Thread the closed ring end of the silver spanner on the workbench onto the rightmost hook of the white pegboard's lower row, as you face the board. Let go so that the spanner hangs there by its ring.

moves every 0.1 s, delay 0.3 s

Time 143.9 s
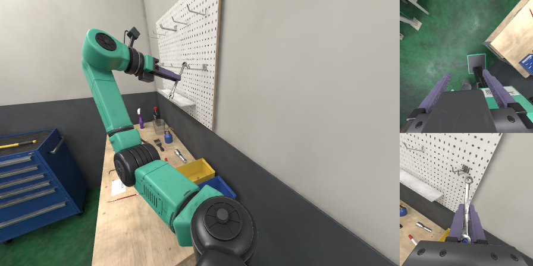C528 R481514386561536571579479443012e464555315 L409525201500600500527500596080e464501166

hold
hold
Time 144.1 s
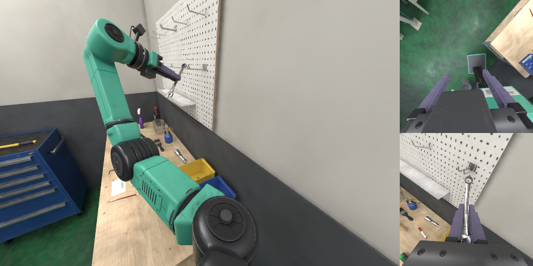C528 R480514389552544573585482450012e464550314 L409526201500600500527500596080e464501166

hold
hold
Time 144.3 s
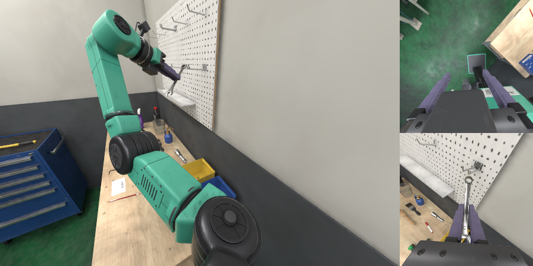C528 R479514392546550573588485455012e464546314 L409525201500600500527500596080e464501166

hold
hold
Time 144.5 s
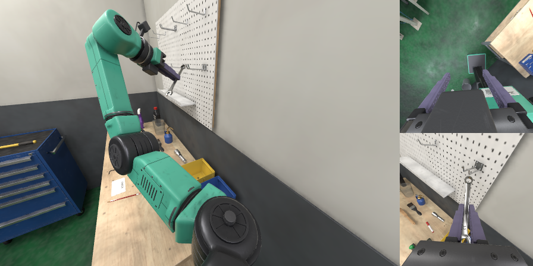C528 R479514392546550574588485455012e464547314 L409525201500600500527500596080e464501166

R503498498
hold
